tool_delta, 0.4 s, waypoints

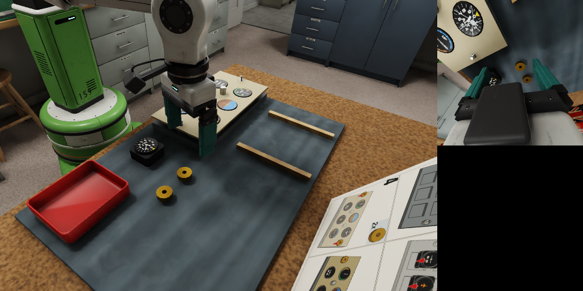R -43 333 411, 0 100 -1, 65 -1 -76, 94. Camera 421, 2 66 75, 100 -4 0

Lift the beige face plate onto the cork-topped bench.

R533477488501500534499
